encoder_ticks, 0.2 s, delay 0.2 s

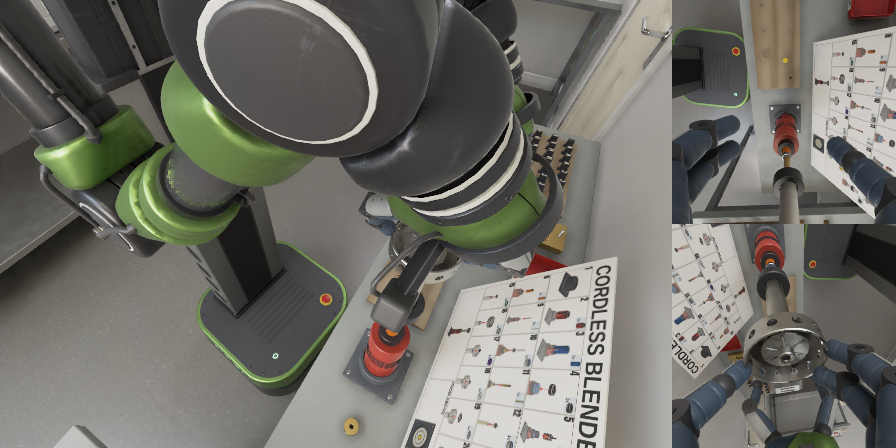R joints -7 12 128 -159 102 20, 480 -71 1188, -15 42 -90, -98 -16 9, 55, tips 0 -36 145, 12 41 147, -12 31 146. L joints -31 6 127 -20 -96 -157, 457 43 1123, 0 0 -100, 100 2 0, 73, tips 0 45 146, 12 -45 147, -12 -44 147. Torso joints 772. Base. Camera 521 -265 1434, -38 47 -79, 78 63 0
1965,2187,3508,238,3211,2279,55,0,-36,145,12,41,147,-12,31,146,1701,2111,3491,1823,953,263,73,0,45,146,12,-45,147,-12,-44,147,772,0,0,2048

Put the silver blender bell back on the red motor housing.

1965,2171,3500,236,3189,2271,39,0,-14,140,12,14,142,-12,16,142,1701,2111,3491,1823,953,263,73,0,46,146,12,-44,147,-12,-44,147,772,0,0,2048
